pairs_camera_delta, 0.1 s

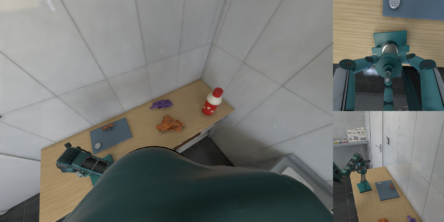R -471 308 635, -7 53 84, 100 2 7, 51, tips 0 -33 151, 30 17 152, -29 17 151. Base. Camera 924, 0 -55 -84

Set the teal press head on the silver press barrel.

position x=+1 y=+1 z=+0 rotation rx=+0.0 ry=+0.7 rz=+0.4 grip=-15 thumb thumb_x=+0 thumb_y=+16 thumb_z=-5 index index_x=-21 index_y=-13 index_z=-10 middle middle_x=+20 middle_y=-11 middle_z=-8 | base forward=+0 left=+0 turn_left=+0.0
